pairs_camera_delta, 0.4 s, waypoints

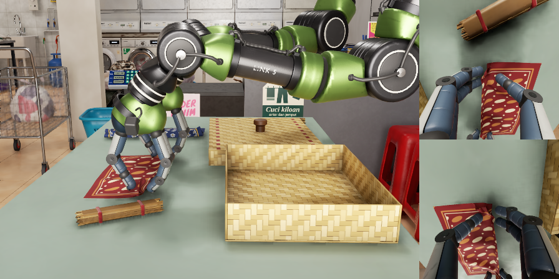R -99 22 969, 0 97 26, 100 2 -9, 21, tips 0 -20 145, 12 19 147, -12 18 146. L -116 71 781, 1 97 25, -100 -2 9, 21, tips 0 20 146, 12 -18 147, -12 -19 147. Base. Camera 1088, -1 -97 -25

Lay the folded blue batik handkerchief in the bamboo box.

R: position x=-1 y=-80 z=-22 grip=-1 thumb thumb_x=+0 thumb_y=+0 thumb_z=+0 index index_x=+0 index_y=+0 index_z=+0 middle middle_x=+0 middle_y=+0 middle_z=+1 | L: position x=+0 y=-82 z=-21 grip=+1 thumb thumb_x=+0 thumb_y=+0 thumb_z=-1 index index_x=+0 index_y=+0 index_z=+0 middle middle_x=+0 middle_y=+0 middle_z=+0 | base forward=+0 left=+0 turn_left=+0.0
